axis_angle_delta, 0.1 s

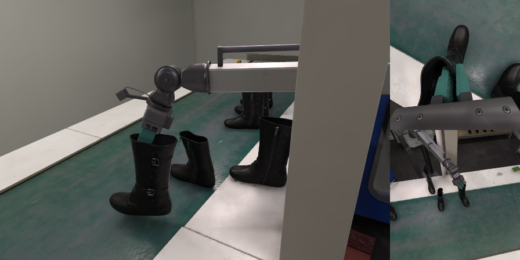R 991 9 251, 43 14 -89, 21 -98 -5, 8. Base. Camera 749 682 596, 14 -90 -42, -99 -12 -6

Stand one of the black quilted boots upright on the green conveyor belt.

position: 0.1 0.0 -2.4; gripper: 0.0
base: 0.0 0.0 0.0
